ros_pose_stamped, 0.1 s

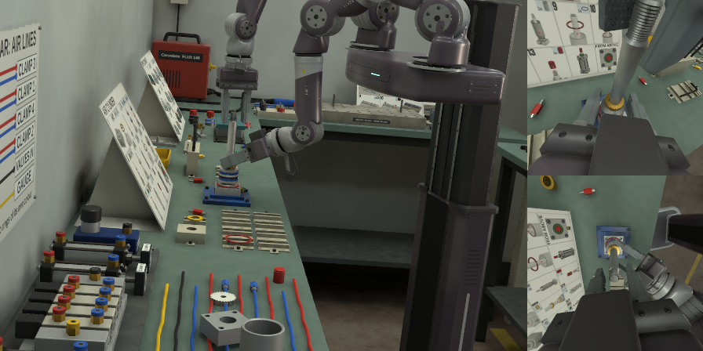R 434 -120 214, -1 -1 -100, -100 1 1, 40. L 433 -120 103, 68 -56 -47, -64 -77 0, 48. Base. Camera 951 1854 543, -29 -93 -22, -96 27 9
right_pose: {position: {x: 0.4338, y: -0.1199, z: 0.2141}, orientation: {x: 0.703, y: -0.711, z: -0.002, w: 0.007}}
right_gripper: {position: 0.0396}
left_pose: {position: {x: 0.4330, y: -0.1203, z: 0.1031}, orientation: {x: 0.807, y: -0.292, z: 0.483, w: 0.172}}
left_gripper: {position: 0.0478}
base: {forward: 0.0000, left: 0.0000, turn_left: 0.000}

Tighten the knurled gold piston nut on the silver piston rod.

right_pose: {position: {x: 0.4330, y: -0.1213, z: 0.2001}, orientation: {x: 0.704, y: -0.710, z: 0.000, w: 0.002}}
left_pose: {position: {x: 0.4326, y: -0.1204, z: 0.1032}, orientation: {x: 0.807, y: -0.292, z: 0.483, w: 0.172}}
base: {forward: -0.0001, left: -0.0002, turn_left: 0.000}
